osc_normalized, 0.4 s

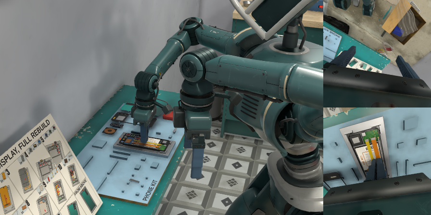R 380 -278 831, 0 0 -100, 35 94 0, 3. L 307 282 1098, 0 0 -100, 0 100 0, 110. Base. Camera 456 1147 1625, -8 -90 -43, -100 7 4

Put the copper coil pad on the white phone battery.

[0.373, -0.356, 0.044, 0.000, 0.000, 0.000, 0.06, 0.000, 0.000, 0.000, 0.000, 0.000, 0.000, -1.00, 0.000, 0.000, 0.000]
